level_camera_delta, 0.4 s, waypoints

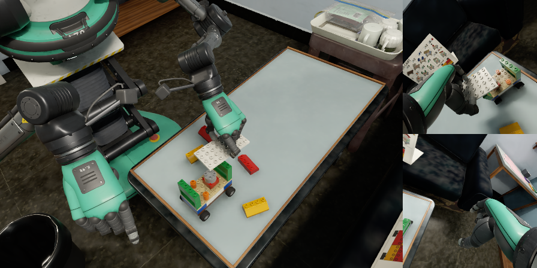R -170 438 201, 0 100 -1, 49 0 -87, 53, tips 15 0 124, 15 93 125, 6 43 74, -10 40 66, -21 39 60. L 7 534 415, -1 100 -1, -58 0 82, 29, tips 17 -17 109, 16 -78 109, 6 -45 62, -10 -43 56, -22 -42 51. Camera 699, -6 76 65, 100 8 0

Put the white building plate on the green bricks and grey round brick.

R500500500500500500501m500500500r500500500l500500500 L488520480500486500485t500481494i503519493m500500500r500500501l500500500
